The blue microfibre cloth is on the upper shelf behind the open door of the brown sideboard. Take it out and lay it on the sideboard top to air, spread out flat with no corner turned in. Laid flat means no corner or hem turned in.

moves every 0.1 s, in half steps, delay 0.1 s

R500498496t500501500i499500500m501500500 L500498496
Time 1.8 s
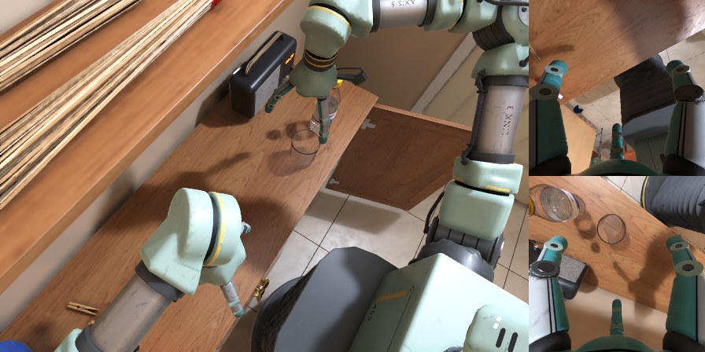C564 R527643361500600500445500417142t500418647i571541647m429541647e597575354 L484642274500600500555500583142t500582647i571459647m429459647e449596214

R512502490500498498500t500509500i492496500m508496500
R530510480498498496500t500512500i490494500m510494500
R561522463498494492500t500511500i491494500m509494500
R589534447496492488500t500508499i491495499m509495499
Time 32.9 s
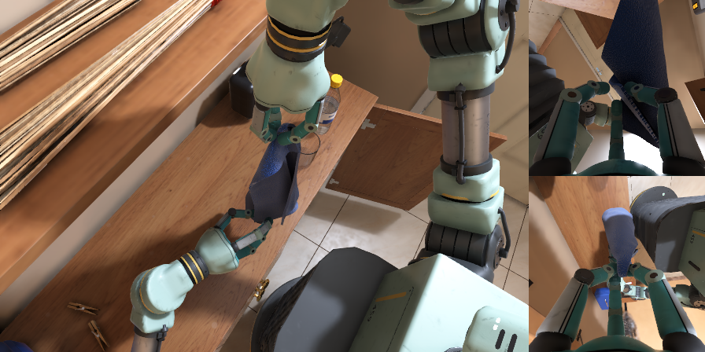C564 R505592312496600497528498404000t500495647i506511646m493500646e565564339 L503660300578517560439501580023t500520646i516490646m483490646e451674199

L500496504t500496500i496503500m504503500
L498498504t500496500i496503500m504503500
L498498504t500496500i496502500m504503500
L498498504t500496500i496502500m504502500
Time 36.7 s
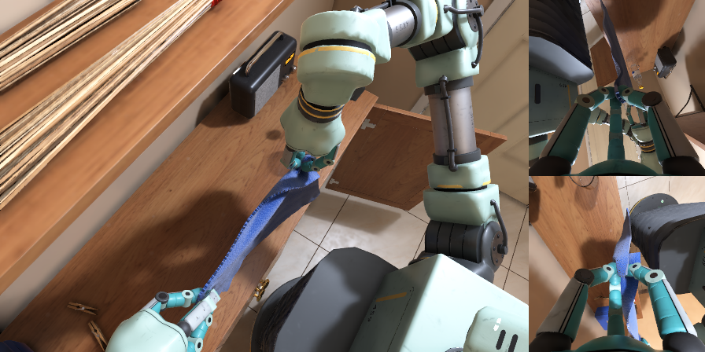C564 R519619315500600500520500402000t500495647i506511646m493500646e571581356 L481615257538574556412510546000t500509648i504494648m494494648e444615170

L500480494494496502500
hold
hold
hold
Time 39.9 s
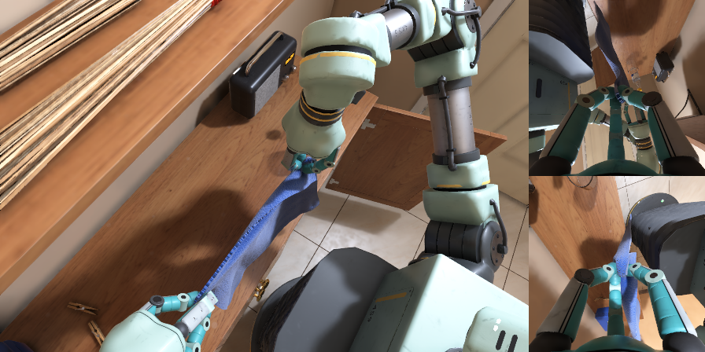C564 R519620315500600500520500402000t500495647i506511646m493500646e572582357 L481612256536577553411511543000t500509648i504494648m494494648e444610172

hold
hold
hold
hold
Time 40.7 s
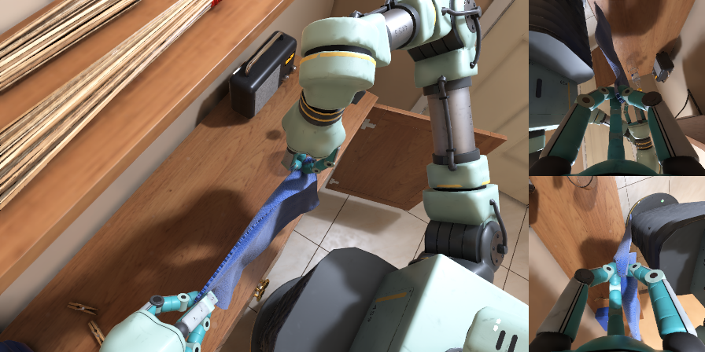C564 R519620315500600500520500402000t500495647i506511646m493500646e572582357 L481612256536577553411511543000t500509648i504494648m494494648e444610172

hold
R500518502 L498520502
R496542504 L492546506
R486574508498500500500 L480580516498500500500
R476596516498500502500 L466604526496498500500
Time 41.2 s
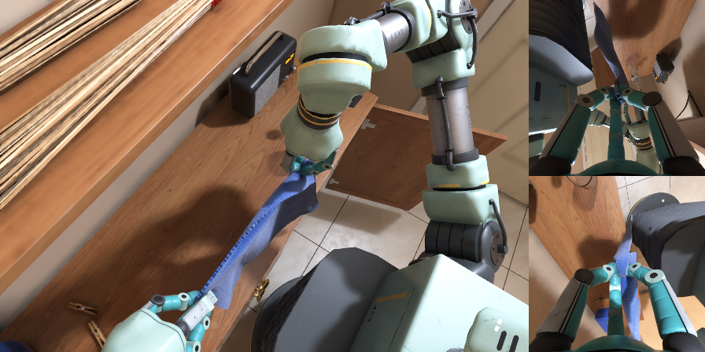C564 R518626316500600500520500402000t500495647i506511646m493500646e570585359 L480618257535577553411511543000t500509648i504494648m494494648e444613171

R458606527494500506500 L445614539494494502500
R443604539492500510500 L431614549490490502500
R433600549490500512500 L421610555488488504500
R427598553488500514500 L417606559486488504500
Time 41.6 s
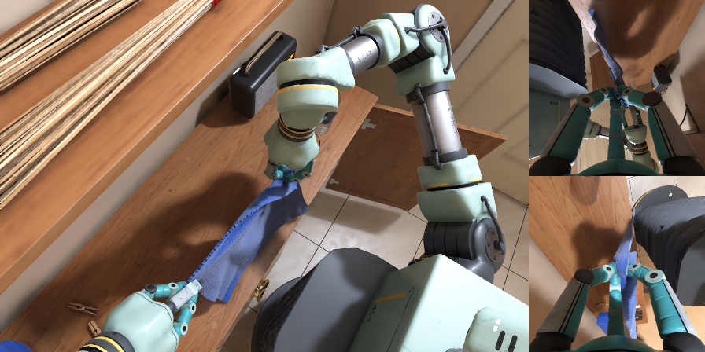C564 R512640320497600497520497402000t500495647i506511646m493500646e568594363 L471633263534579552409513540000t500509648i504494648m494494648e442620172

R425596557488500514500 L415606559486488504500
R423596557488500516500 L413604559486486504500
R421596557488500516500 L413604559486486504500
R421596557488500516500 L413604559484486506500
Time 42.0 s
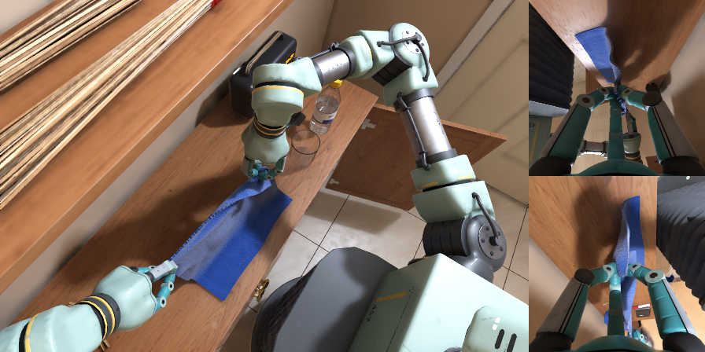C564 R499655328490599490520492402000t500495647i506511646m493500646e567607367 L457650273529583547407514533000t500509648i504494648m494494648e441626178

R421596559488502516500 L413604559484486506500
R423594559488502516500 L413602559484486506500
R423594557488500516500 L415600559486486504500
R425592555490500516500 L417598557486488504500
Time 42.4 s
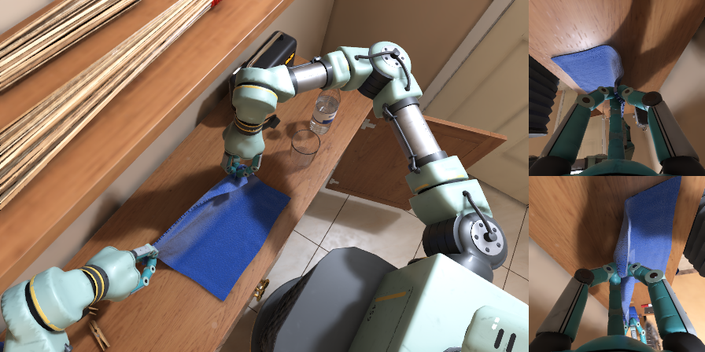C564 R487670337482597483521486403000t500495647i506511646m493500646e564619369 L443667282525587542404515525000t500509648i504494648m494494648e440631188

R427588551492500514500 L421594553488490504500
R433582549494500510500 L425588549492492504500
R437574543 L431580543
R443566539 L437572539498496502500
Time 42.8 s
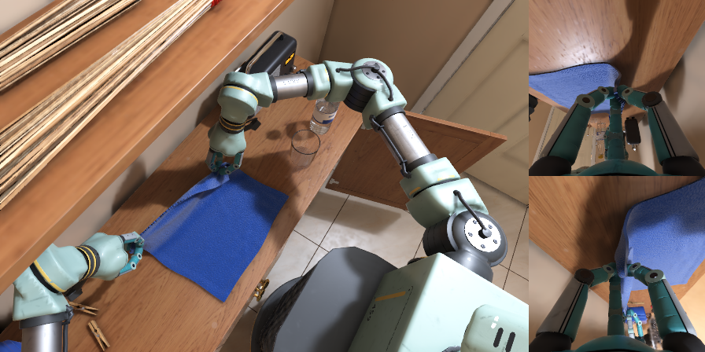C564 R474685346476594477522483404000t500495647i506511646m493500646e558631368 L429684292521590537403515519000t500509648i504494648m494494648e440636203

R452556531 L448560533
R460546527 L456550527
R470534520 L468538520
R480524516 L476528514
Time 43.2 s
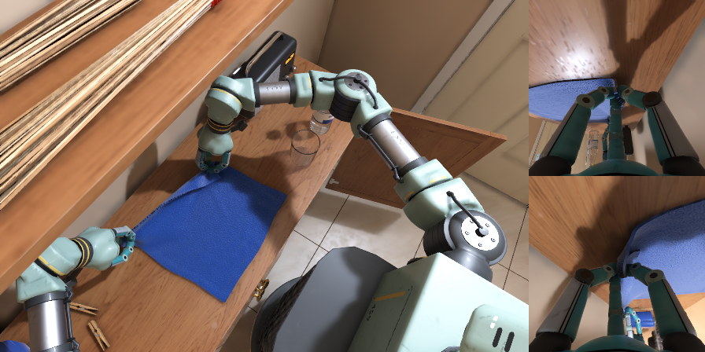C564 R467693350475594477522482404000t500495647i506511646m493500646e553635366 L422692297521590537403515518000t500509648i504494648m494494648e442639211

R488514508 L486516508
hold
hold
hold
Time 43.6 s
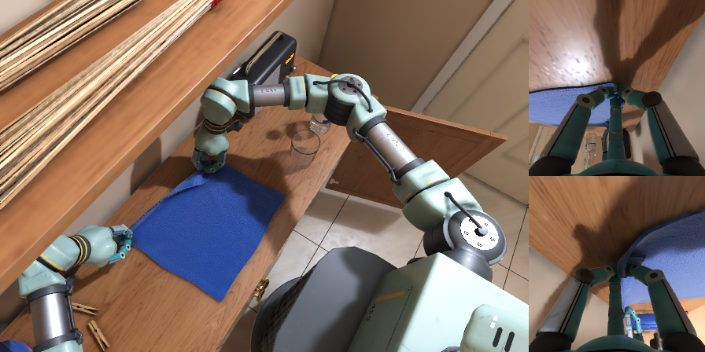C564 R465696352475594477522483404000t500495647i506511646m493500646e550637364 L419696298521591537403515518000t500509648i504494648m494494648e443641215

hold
hold
R502498498500500502500t500533474i466472462m539481460 Lt500465473i461526456m540525457
Rt500521483i475478475m529487474 Lt500477483i472520472m529519472
Rt500497496i498491493m505501493 Lt500501495i498504492m503504492
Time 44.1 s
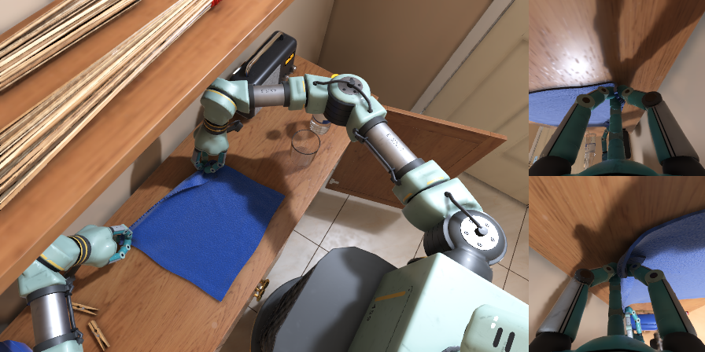C564 R465696352474594477522483404001t500495647i506511646m493500646e551637364 L419696298521591537403515518001t500509648i504494648m494494648e443641215

Rt500479500i516501500m485512500 Lt500519499i519492498m482492498
Rt500478500i520503501m482515501 Lt500522499i524490499m479490499
Rt500478502i521505503m480516503 Lt500522501i525488502m476488502
Rt500491500i511504501m489508501 Lt500509500i512494501m489494501
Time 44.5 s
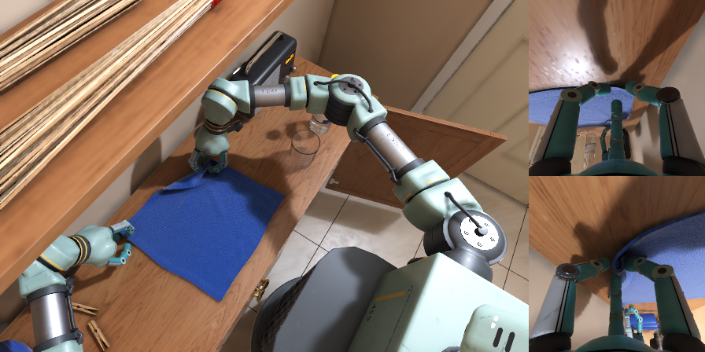C564 R465696352474594477522483404036t500473646i522512646m478512646e551637364 L419696298520591537403515518041t500530646i524487646m476486646e443641215

Rt500499500i503502500m497503500 Lt500501501i503498501m497498501
Rt500502500i499500500m502500500
Ri498500500
Lt500499500m501501500
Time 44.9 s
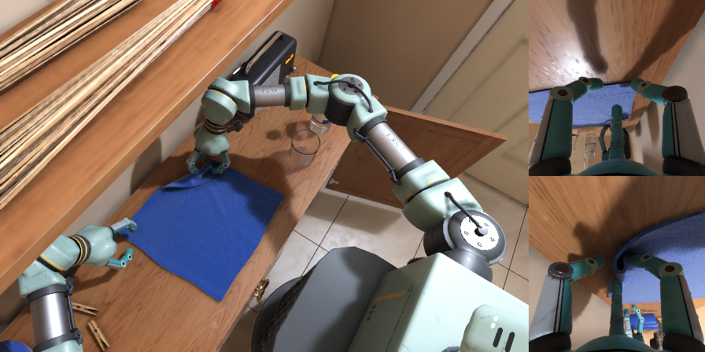C564 R465696352474594477522483404040t500472646i525514646m476514646e551637364 L419696298521591537403515518046t500531647i527485647m473485647e443641215

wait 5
R502494498 L502496496
R502486498 L496494490
R502474498 L488488480
R504458498 L480478464
R508442498 L481468450
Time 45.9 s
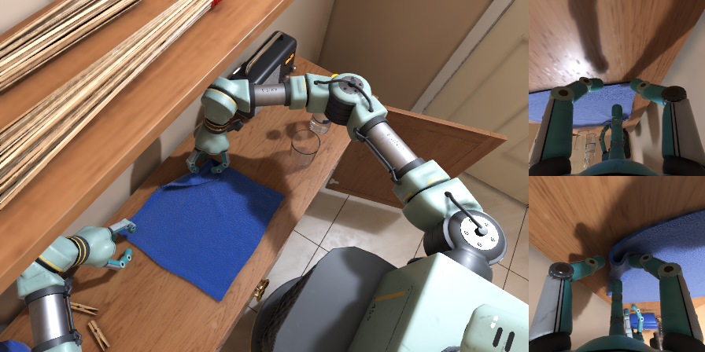C564 R465695352474594477522483404040t500472646i525514646m476514646e551637364 L418695298521591537403515518046t500531647i527485647m473485647e443641215

R522430496 L497450438502500498500
R538424495 L517434430504500494500
R556418493 L535418426506500492500
R570418491 L549410425508502492500
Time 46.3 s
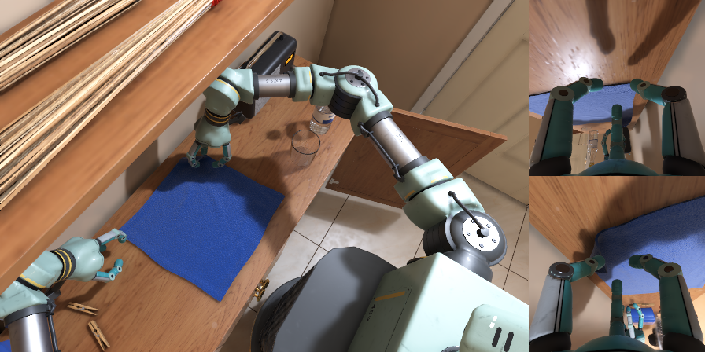C564 R468684352474594478522483404040t500472646i525514646m476514646e556630367 L417687288522590538403516518046t500531647i527485647m473485647e440636202

R574424491 L555406423508502492500
R570434493 L557406425508502490500
R556446493 L553414431506502490500
R542460495 L547426441506502492500
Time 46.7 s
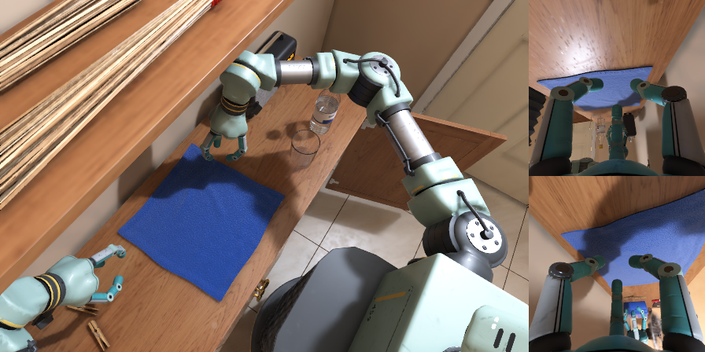C564 R478673351474594478522483404040t500472646i525514646m476514646e563625369 L424675278525587542404518519046t500531647i527485647m473485647e440633190

R526474496 L539440453504502494500
L528454464
L518470478502500496500
L510484488
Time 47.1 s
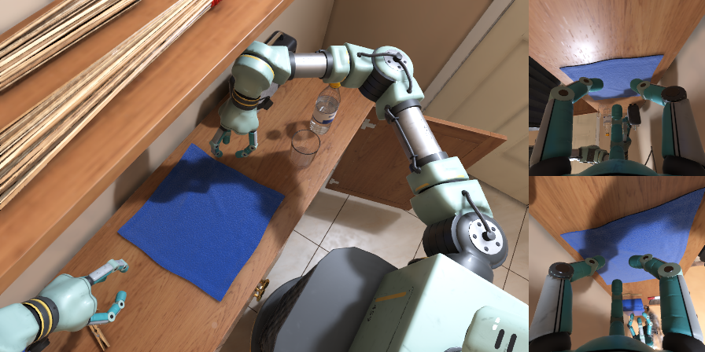C564 R483669350474594477522483404040t500472646i525514646m476514646e568623370 L431665269528585544404521520046t500531647i527485647m473485647e440630180

hold
hold
hold
hold
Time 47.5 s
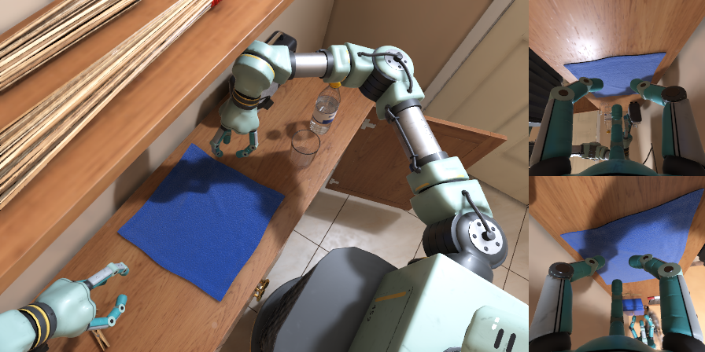C564 R483669350474594477522483404040t500472646i525514646m476514646e568623371 L432663268529585544405522520046t500531647i527485647m473485647e441629178

hold
hold
hold
hold
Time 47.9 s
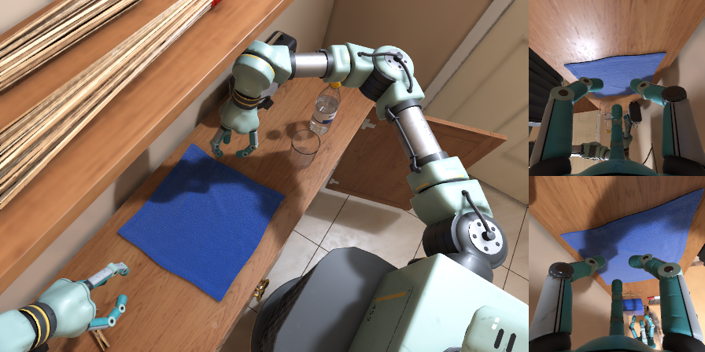C564 R483669350474594477522483404040t500472646i525514646m476514646e568623371 L432663268529585544405522520046t500531647i527485647m473485647e441629178

hold
hold
hold
hold
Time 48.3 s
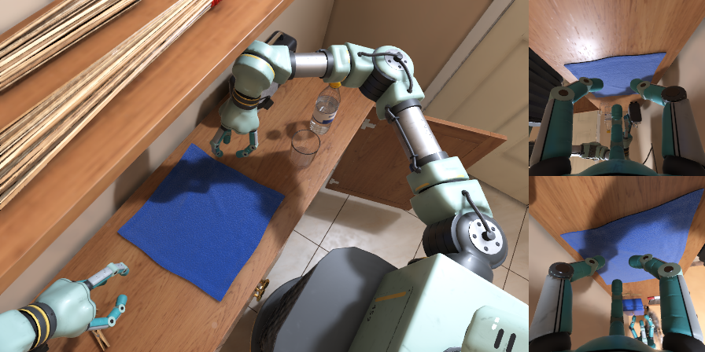C564 R483669350474594477522483404040t500472646i525514646m476514646e568623371 L432663268529585544405522520046t500531647i527485647m473485647e441629178

done
